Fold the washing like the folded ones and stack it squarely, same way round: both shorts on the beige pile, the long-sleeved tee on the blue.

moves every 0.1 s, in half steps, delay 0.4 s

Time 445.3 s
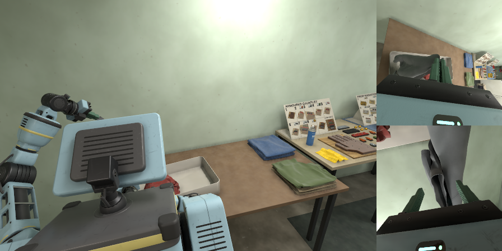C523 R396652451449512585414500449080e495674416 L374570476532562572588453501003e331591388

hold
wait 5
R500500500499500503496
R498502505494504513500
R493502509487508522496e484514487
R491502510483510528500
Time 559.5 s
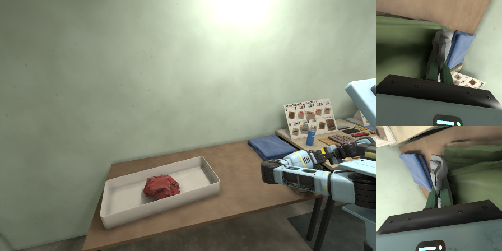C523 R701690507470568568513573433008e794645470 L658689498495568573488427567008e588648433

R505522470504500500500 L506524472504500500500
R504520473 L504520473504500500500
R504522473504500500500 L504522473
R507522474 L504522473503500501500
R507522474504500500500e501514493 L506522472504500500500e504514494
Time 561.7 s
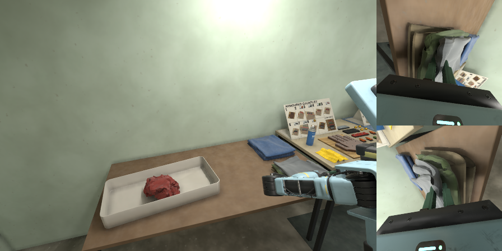C523 R704705486470561573512578439023e795659463 L661704477494562578489422561024e588661426

R500500500500500500507 L500500500500498500507
hold
hold
hold
hold
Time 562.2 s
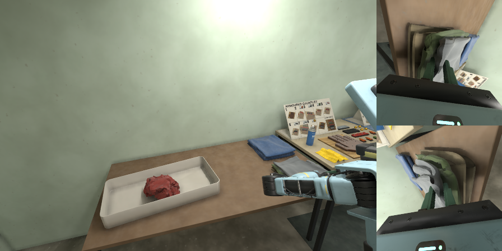C523 R704705486470561573512578439027e795659463 L661704477494562578489422561027e589661426

R503494486 L504494488
R504490473 L505490474
R506488465 L506488467
R506488467500500500504 L506488465500500500504
R504480468e494498502 L507480465
R505472470 L506472467
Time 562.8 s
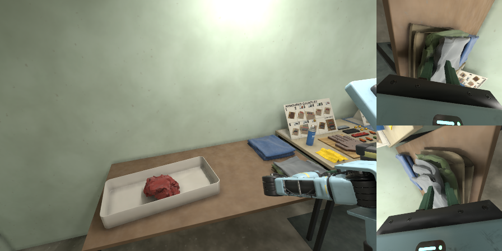C523 R705704483470561573512578439028e795660463 L662703475494562578488422561028e589661426

R505468470 L507468469
R508468473497502499510 L504466473498500501510e504492511
R511460491489504494500 L495458487489500500500
R515454511481504490512 L485450506480498499512
R515452522476504488500 L480450515474496500500
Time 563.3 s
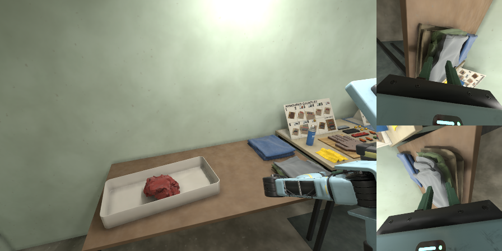C523 R706698475469561573512578439032e794660463 L663697466494562578488422561032e590662426

R515450522476506488512 L483452516471496499512
R516448519476506488500 L484452515473498498500
R518450519476506488512e503448518 L483452516473498498511
R519450520474506489500 L483450516473498498500e491444516
R517448521473506487512 L482450514471498499512e489424520
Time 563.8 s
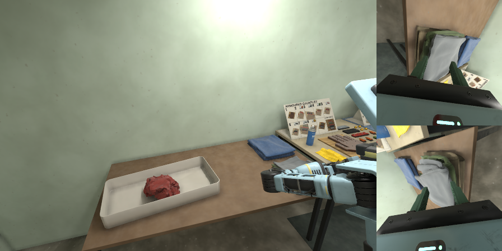C523 R710686476477575562515566426066e794651467 L660685466493575566487434574067e588654429

R517448521473506487500e497448514 L481448512471498499500e487414516
R515450522476504488505e498436512 L482450514474496500505e493426509
R512456530480504487500e494432511 L482456525475496503500e502440510
R508464540481504484505e486434512 L480464536477496507505e509442516
R504466548483504483500e477438513 L480468542478498509500e514442518
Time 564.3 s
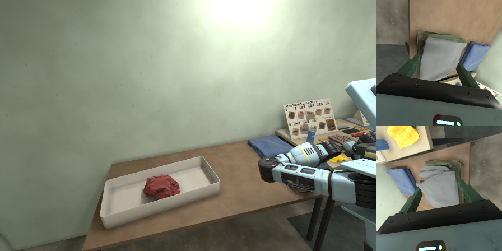C523 R715673481489589543517545412091e794638471 L655671470493589545484455588090e584637433

R503464551483504483505e474434510 L479466543478498509505e519436516
R502464549483504483500e473430507 L479464543478496509500e523430514
R502464547483502485505e467438505 L479464543478496509505e528436517
R502466547483502485500e463444504 L480464542478496509500e533442517
R503468544485504484500e460444501 L482466542480496508500e536442516
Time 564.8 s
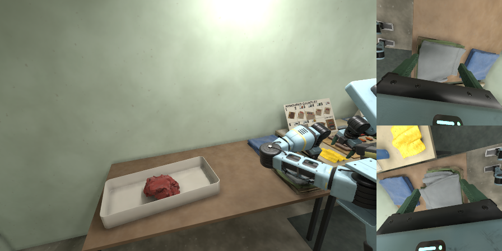C523 R717662492504596527518525405106e790620474 L650661479487596524484474595105e587620437

R500478528492502490500 L489476526490498506500
hold
hold
hold
hold
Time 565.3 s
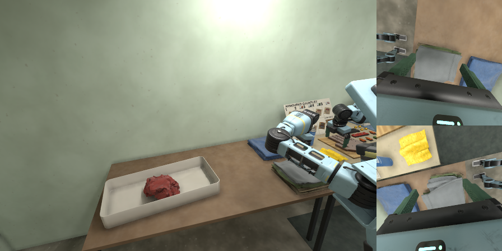C523 R717653503517598513518510402110e782606475 L646652490479598506482490598110e595605441

B500501500
B500502500
R500500500 B500503499
B500505499
B499506498
B499507498
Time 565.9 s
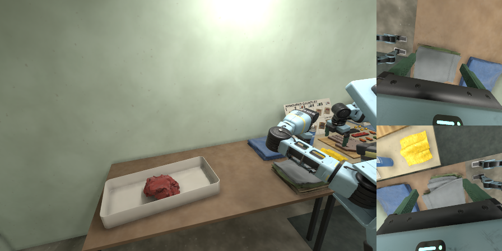C523 R717654503517598513518510402110e781606475 L646652490479597507482489598110e595606441

B499508498
B499510498
B499512498
B499513497
B499514497
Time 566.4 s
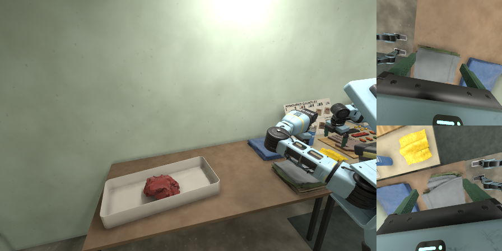C523 R715654502517598513518510402110e779606474 L643652489479597507483489598110e592606441

B499515496
B499516496
B498517496
B498519496
B498520495
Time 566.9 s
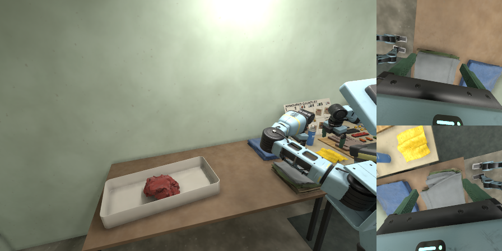C523 R710654500517598513517510402110e773606471 L638652488479597507484489598110e586606440

B498521495
B498523495
B498524495
B498525494
B498525494
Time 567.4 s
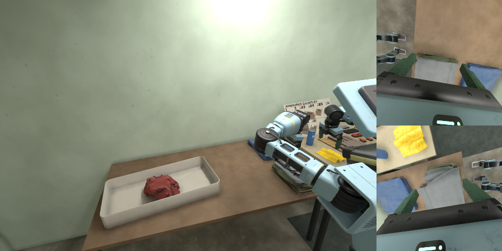C523 R702654497517598512515510402110e765606467 L630652486479597508485489598110e577606439

B498527494
B498528494
B498529493
B498530493
B497531493
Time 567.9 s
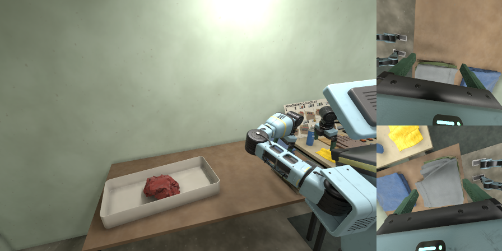C523 R692654494517598512513510401110e754606462 L620652484479597508487489599110e565606438

B497531492
B497532492
B497533492
B497534492
B497535492
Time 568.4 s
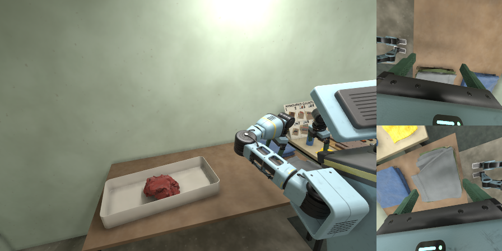C523 R680654490518598512511510401110e740606457 L607652483479597508490489599110e552606438

B497536492
B497537492
B497537492
B497538491
B497538491
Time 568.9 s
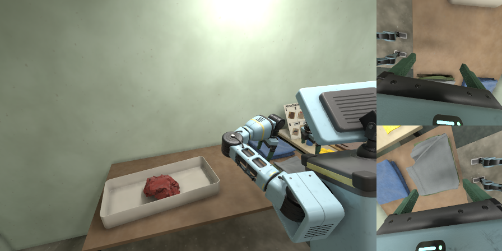C523 R666654486518598511508510401110e725606451 L593652481479597509493489599110e536606438

B497539491
B497539491
B497540490
B497540491
B497541491
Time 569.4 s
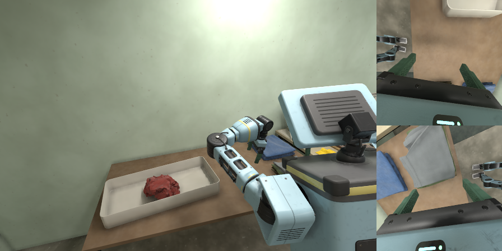C523 R649654482518598510504510401110e708606445 L577652479480597510496489599110e518606438

B497541491
B496541490
B496542490
B497542490
B497542490
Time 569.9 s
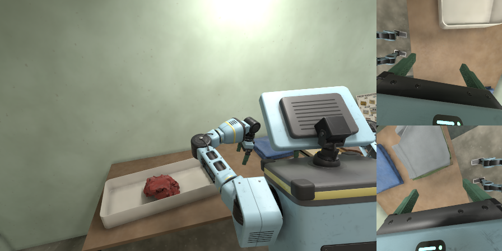C523 R632654479519598510501510400110e689606439 L559652478480597510500489599110e499606439

B497542490
B496542490
B496542491
B497542491
B497542490
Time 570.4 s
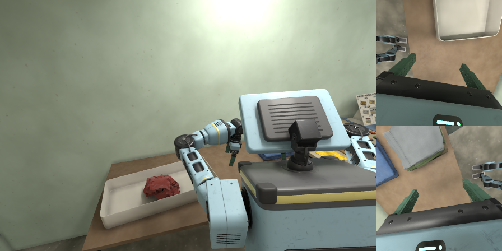C523 R614654476519598509497510401110e670606434 L542652478481597511503489599110e480606441

B497542490
B497542490
B496541490
B496541490
B497541491
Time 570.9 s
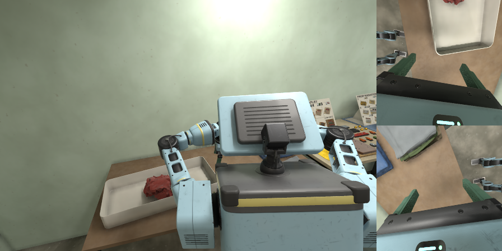C523 R596654473519598508494510401110e650606430 L523652478481597512507489599110e461606443

B497541491
B497541491
B497540491
B497539491
B496539491
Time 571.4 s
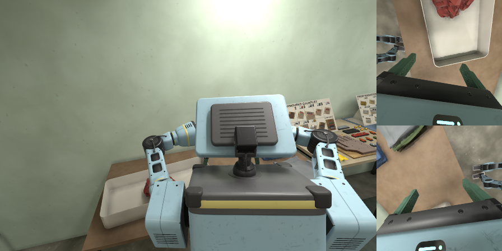C523 R578654471520598508490510401110e630606426 L506652478481597513511489599110e442606446

B496539491
B497538491
B497538491
B497537491
B497536492
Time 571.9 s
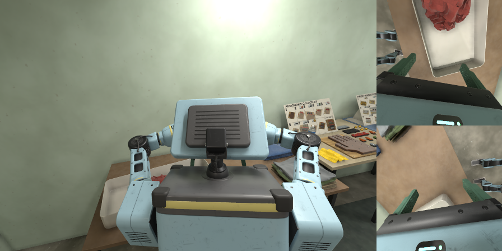C523 R561654470520598507487510401110e611606423 L489652480482597513514489598110e424606450

B497535492
B497535492
B498534492
B498533492
L501500502 B497532492
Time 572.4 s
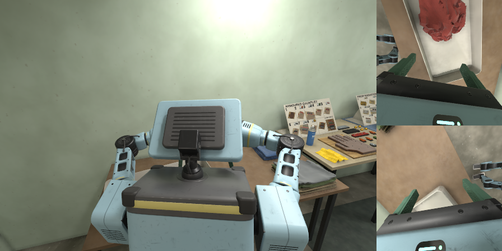C523 R545654470520598506484510402110e594606421 L473652482482597514517489598110e407606454

B497531493
B497530493
B498529493
B498529493
B498528494
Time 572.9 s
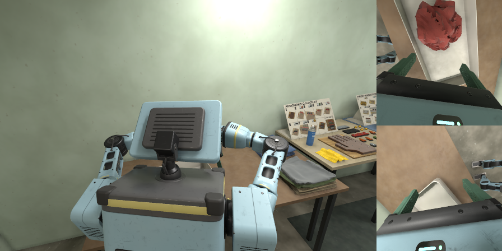C523 R530654470520598506481510402110e578606419 L459652484483597514520489597110e393606458

B498526494
B498525494
B498524495
B498523495
B498522495
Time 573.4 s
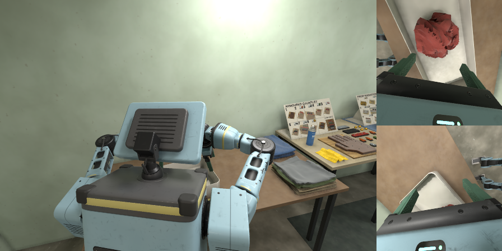C523 R518654470521598505478510403110e565606419 L447652486483597515522489597110e380606462

B498521495
B498519495
B498518496
B498517496
B499516496
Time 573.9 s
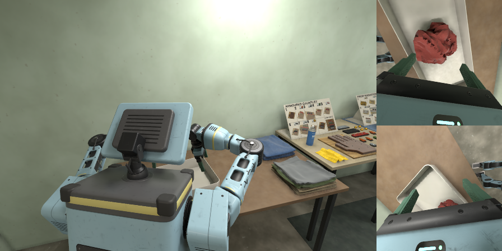C523 R508654471521598505476510403110e554606418 L437652488483597515524489596110e370606465

B499515497
B499513497
B499512497
B499511497
B499509498
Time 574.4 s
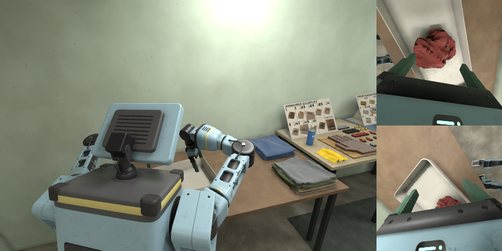C523 R500654471521598505475510404110e546606418 L430652489484597515526489596110e363606467

B499508499
B499507499
B500505499
B500504499
hold
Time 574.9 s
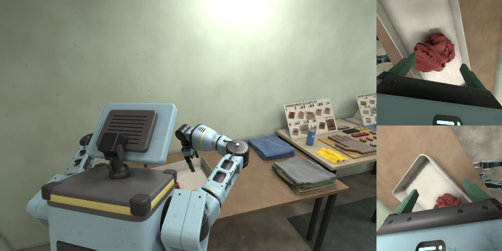C523 R495654471521598504474510404110e541606418 L425652490484597515527489596110e358606469

hold
hold
R473520492499490503489 L500518522497492497490
R443540482499482507479 L498538544495482493479
R432548480499478507500 L496548555494478491500
